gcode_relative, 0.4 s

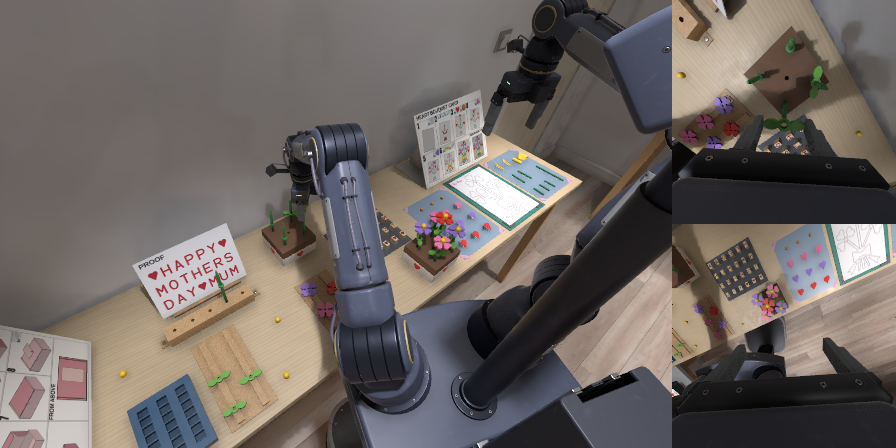R 402 -252 522, 0 0 -100, 0 -100 0, 110. L 593 197 185, -1 0 -100, 91 -41 -1, 58. Base. Camera -150 361 924, 65 -24 -73, -30 -95 4

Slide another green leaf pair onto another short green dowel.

T2 G91 G1 X0.2 Y-0.6 Z-27.9 A0.0 B0.0 C0.0 S53.1
